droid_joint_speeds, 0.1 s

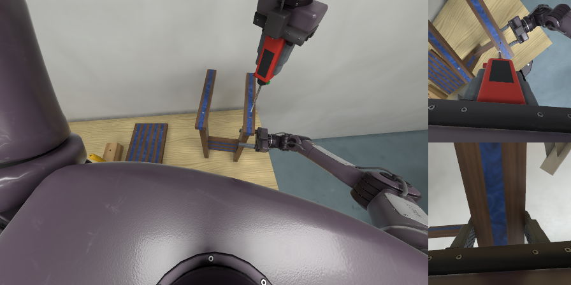R joints 44 34 -85 60 -23 68 26, 456 -33 280, -12 99 1, -99 -12 0, 64. L joints 145 -2 -121 81 -68 59 -41, 467 -36 657, 0 0 -100, -50 -87 0, 42. Torso joints 923. Base. Camera 116 12 892, 42 11 -90, 25 -97 0

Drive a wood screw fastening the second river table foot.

[0.00, 0.01, 0.00, 0.00, 0.00, 0.01, 0.00, 0.51, -0.11, -0.03, 0.01, 0.03, 0.05, -0.09, 0.06, 0.71, 0.001, 0.000, 0.000, 0.00]
